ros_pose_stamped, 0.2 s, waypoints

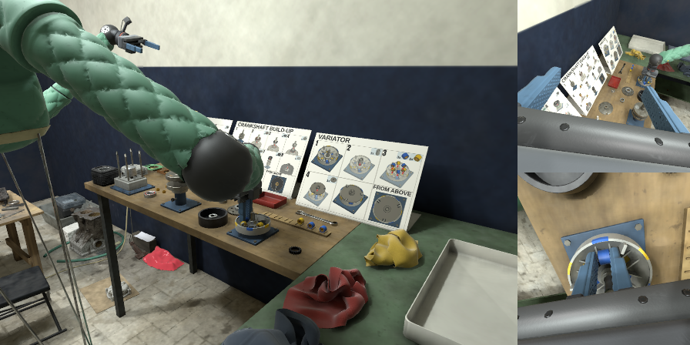R 610 -372 50, 0 6 -100, 100 5 0, 18. L 744 322 600, 35 -89 -30, -94 -33 -13, 110. Base. Camera -143 -1101 534, 71 63 -30, 66 -75 -1
right_pose: {position: {x: 0.6100, y: -0.3721, z: 0.0505}, orientation: {x: -0.690, y: -0.723, z: -0.019, w: 0.021}}
right_gripper: {position: 0.0178}
left_pose: {position: {x: 0.7438, y: 0.3220, z: 0.6003}, orientation: {x: 0.633, y: -0.498, z: 0.512, w: 0.299}}
left_gripper: {position: 0.1100}
base: {forward: 0.0000, left: 0.0000, turn_left: 0.000}

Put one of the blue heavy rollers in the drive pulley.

right_pose: {position: {x: 0.6110, y: -0.3722, z: 0.0529}, orientation: {x: -0.690, y: -0.723, z: -0.018, w: 0.019}}
right_gripper: {position: 0.0289}
left_pose: {position: {x: 0.7441, y: 0.3218, z: 0.6002}, orientation: {x: 0.633, y: -0.498, z: 0.512, w: 0.298}}
